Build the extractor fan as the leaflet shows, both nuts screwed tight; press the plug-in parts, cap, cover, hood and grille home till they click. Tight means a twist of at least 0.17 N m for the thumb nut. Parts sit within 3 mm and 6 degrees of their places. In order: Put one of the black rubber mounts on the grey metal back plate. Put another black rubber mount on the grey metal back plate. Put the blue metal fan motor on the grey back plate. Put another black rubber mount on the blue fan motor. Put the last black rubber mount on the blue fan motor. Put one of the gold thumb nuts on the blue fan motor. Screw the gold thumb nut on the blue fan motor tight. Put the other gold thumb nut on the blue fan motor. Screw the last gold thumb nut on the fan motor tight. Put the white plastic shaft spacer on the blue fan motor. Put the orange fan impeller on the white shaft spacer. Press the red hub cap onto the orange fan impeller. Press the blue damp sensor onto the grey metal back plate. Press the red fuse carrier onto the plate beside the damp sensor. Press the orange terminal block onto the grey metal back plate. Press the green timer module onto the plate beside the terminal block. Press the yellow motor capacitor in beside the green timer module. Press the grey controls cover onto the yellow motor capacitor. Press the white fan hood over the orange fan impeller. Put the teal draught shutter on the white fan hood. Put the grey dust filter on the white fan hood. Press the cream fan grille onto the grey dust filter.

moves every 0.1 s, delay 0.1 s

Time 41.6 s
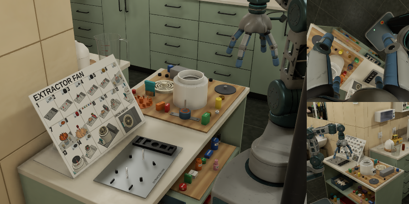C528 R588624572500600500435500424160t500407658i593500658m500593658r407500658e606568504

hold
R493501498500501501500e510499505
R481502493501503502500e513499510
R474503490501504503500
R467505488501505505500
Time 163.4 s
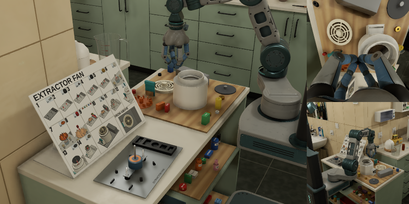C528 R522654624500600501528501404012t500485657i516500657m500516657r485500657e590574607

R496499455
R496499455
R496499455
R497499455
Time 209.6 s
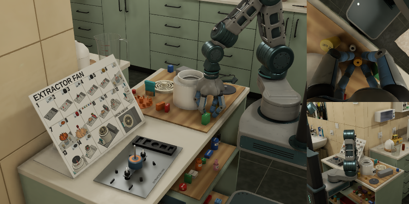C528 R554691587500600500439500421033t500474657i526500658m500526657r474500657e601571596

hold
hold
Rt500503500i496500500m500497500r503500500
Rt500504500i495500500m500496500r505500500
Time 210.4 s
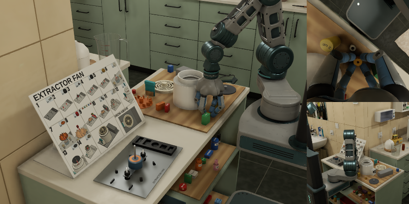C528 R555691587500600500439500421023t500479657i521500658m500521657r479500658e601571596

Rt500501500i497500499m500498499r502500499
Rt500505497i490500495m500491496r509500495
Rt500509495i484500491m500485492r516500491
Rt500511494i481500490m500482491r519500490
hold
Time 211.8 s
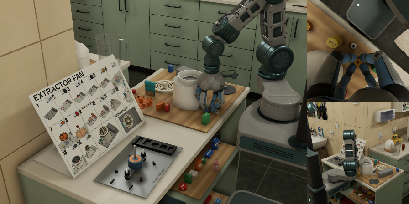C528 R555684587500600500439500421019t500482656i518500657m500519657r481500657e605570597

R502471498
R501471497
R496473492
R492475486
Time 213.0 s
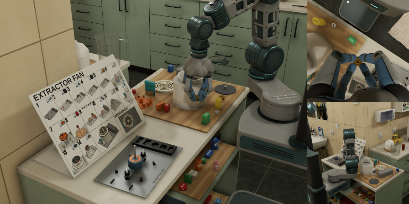C528 R538660563500600500429500429019t500482656i518500657m500519657r481500657e599569595

R471499465500508501500
R472500466499508501500
R471500466499508501500
R471500466500508501500
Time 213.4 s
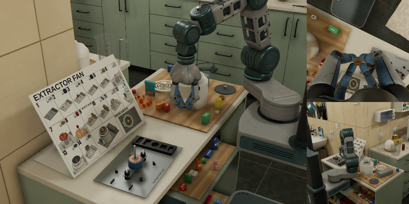C528 R525660548501600500421500439019t500482656i518500657m500519657r481500657e585572586

R471500465500508501500
R471502465499507500500
R471503466499506500500t500509496m499483491
R472502466500506501500
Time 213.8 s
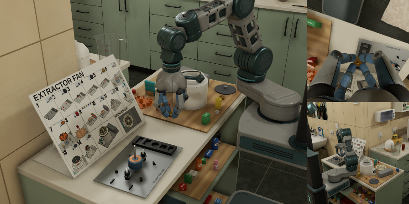C528 R512661533501600500415501448019t500482656i518500657m500519657r481500657e570577576

R472502466500506501500
R472502466500506501500
R472503466499506501500e473518474
R472502465499506501500
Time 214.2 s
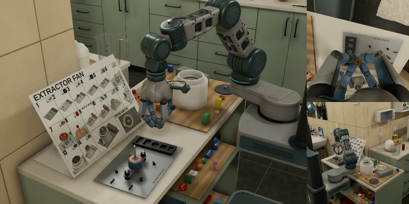C528 R500661519501600500410501456019t500482656i518500657m500519657r481500657e557582564

R472502466500506501500
R472503465500506501500
R473504465500506501500
R474504467500506501500
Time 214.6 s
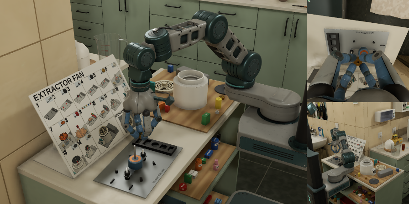C528 R488663504501600500407501464019t500482656i518500657m500519657r481500657e545590551

R479506473
R485509479
R489511484
R490512485
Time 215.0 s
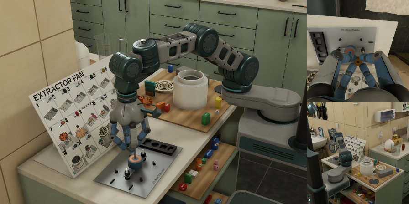C528 R480666493500600500405500469019t500482656i518500657m500519657r481500657e536597539

R493512491
R498511497
R500510500
R500510500
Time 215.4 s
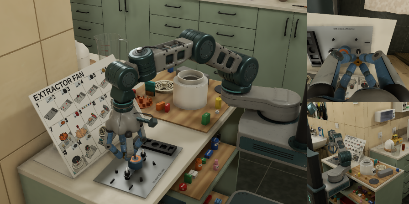C528 R477671489500600500405500468019t500482656i518500657m500519657r481500657e533601535

R500511500
R500511500e499507502
hold
R500502501
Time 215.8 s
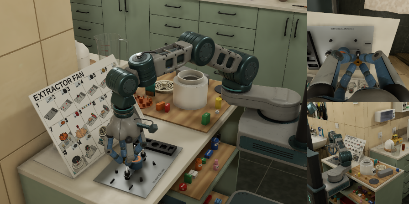C528 R477675489500600500405500468019t500482656i518500657m500519657r481500657e533603535

hold
hold
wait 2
R501501499
R501502498
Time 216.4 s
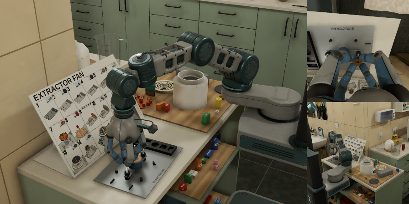C528 R477676489500600500405500468019t500482656i518500657m500519657r481500657e533603536

R502503498t500508496i482501490m499483491r518501490
R501503499i482501490m499483491r518501490
R501503500i482501490m499483491r518501490
R500504500i482501490m499483491r518501491
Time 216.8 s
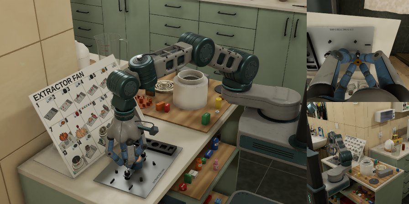C528 R478677489500600500405500468019t500481656i518500657m500519657r481500657e533604535

R500505500i482501490m499483491r518501491
R500505500i482501490m499483491r518501491
Ri482501490m499483491r518501490
Ri482501490m499483491r518501490
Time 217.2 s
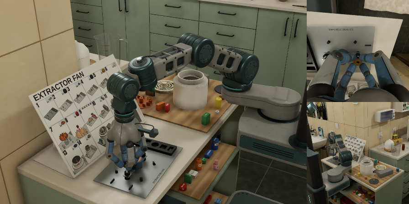C528 R478679489500600500405500468019t500481656i518500657m500519657r481500657e532604535

Ri482501490m499483491r518501490
Ri482501490m498483491
Ri482501490m498483491
Ri482501490m498483491r518501491
Ri482501490m498483491r518501491
R500500500i482501490m498483491
R500501500i482501490m498483491r518501490
Ri482501490m498483491r518501490
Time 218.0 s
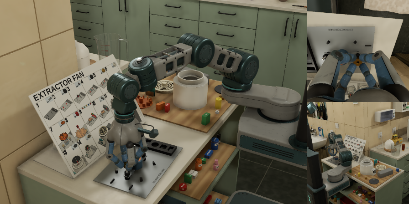C528 R478679489500600500405500468019t500481656i518500657m500519657r481500657e532604535

R500501500i482501490m498483491r518501490
R500502500i482501490m498483491
Ri482501490m498483491
R500501500i482501490m498483491
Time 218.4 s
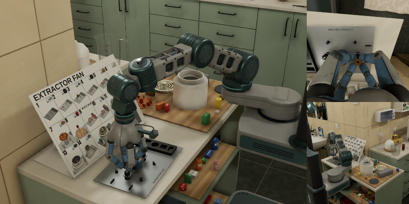C528 R478680489500600500405500468019t500481656i518500657m500519657r481500657e532605535

R499501500i482501490m498483491
Ri482501490m498483491
R500501500i482501490m498483491
R500502501i482501490m498483491
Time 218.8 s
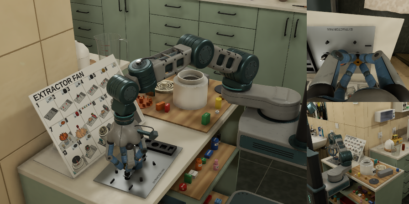C528 R478681489500600500405500468019t500481656i518500657m500519657r481500657e532605535

R500502501i482501490m498483491
R500502500i482501490m498483491
Ri482501490m498483491
R501501500i482501490m498483491
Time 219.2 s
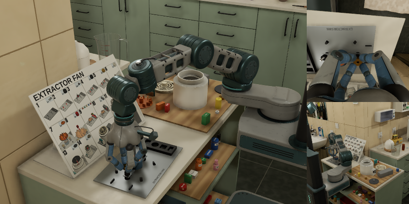C528 R477681489500600500405500468019t500481656i518500657m500519657r481500657e532605535

R501502500i482501490m498483491
Ri482501490m498483491
R501502500i482501490m498483491r518501491
R501502500i482501490m498483491r518501491
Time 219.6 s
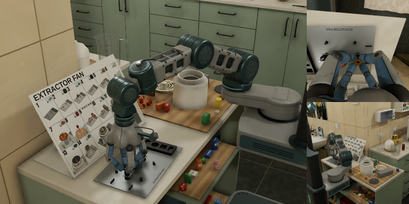C528 R478682489499600500405500468019t500481656i518500657m500519657r481500657e532605535

R501502500i482501490m498483491
R500502500i482501490m498483491
Ri482501490m498483491r518501490
R500501500i482501490m498483491r518501490
